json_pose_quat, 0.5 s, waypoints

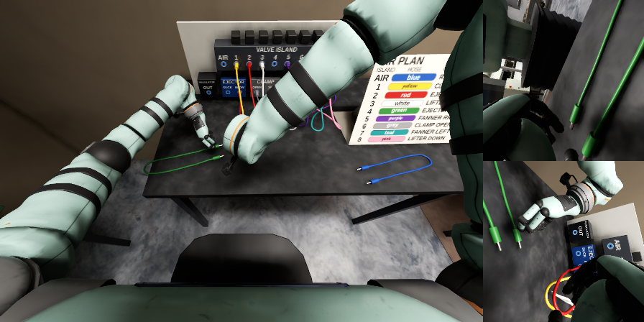R 437 -14 129, 26 -35 -90, 87 50 5, 14, tips 14 21 90, 14 57 91, 6 37 62. L 503 104 38, 7 -45 -89, 96 27 -6, 14, tips 14 -21 90, 14 -58 91, 5 -37 62. Base. Head 0 52. Camera 125 1 519, 52 0 -85, 0 -100 0
{"right": {"position": [0.437, -0.014, 0.129], "rotation": [0.207, 0.494, 0.840, -0.089], "gripper": 0.014, "thumb": [0.014, 0.021, 0.090], "index": [0.014, 0.057, 0.091], "middle": [0.006, 0.037, 0.062]}, "left": {"position": [0.503, 0.104, 0.038], "rotation": [0.167, 0.581, 0.780, -0.162], "gripper": 0.014, "thumb": [0.014, -0.021, 0.090], "index": [0.014, -0.058, 0.091], "middle": [0.005, -0.037, 0.062]}, "base": [0.000, 0.000, 0.000], "head": [0.001, 0.908]}

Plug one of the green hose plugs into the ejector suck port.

{"right": {"thumb": [0.014, 0.020, 0.090]}, "left": {"position": [0.503, 0.103, -0.001], "rotation": [0.172, 0.584, 0.777, -0.163], "index": [0.014, -0.059, 0.091]}}
